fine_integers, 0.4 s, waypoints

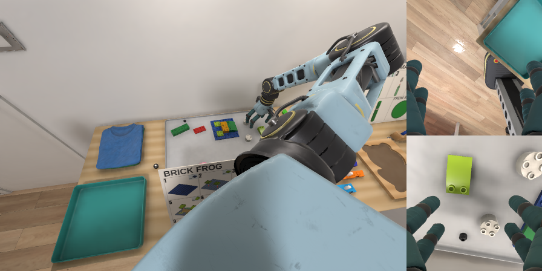R 244 -628 61, 2 0 -100, 41 91 1, 76, tips 19 -46 131, 19 46 131, -19 46 131, -19 -45 131. L 456 340 370, 0 0 -100, 0 -100 0, 112, tips 19 66 131, 19 -66 131, -19 -66 131, -19 66 131. Base. Head -48 55. Camera 101 -55 676, 38 -43 -82, -74 -67 0
24428,-62848,6104,6611,30518,30,7579,1864,-4575,13121,1857,4624,13117,-1857,4571,13138,-1857,-4534,13127,45564,34033,37023,31411,-3,-26,11170,1857,6611,13104,1857,-6612,13102,-1857,-6612,13102,-1857,6613,13101,0,0,0,-8372,9586

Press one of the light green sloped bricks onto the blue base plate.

22651,-64825,5177,8398,30340,-42,7572,1890,-4610,13151,1857,4589,13119,-1857,4602,13136,-1857,-4406,13122,45604,34115,36970,31403,0,-6,11170,1857,6610,13104,1857,-6612,13102,-1857,-6612,13102,-1857,6613,13101,-5,-15,0,-8368,9588
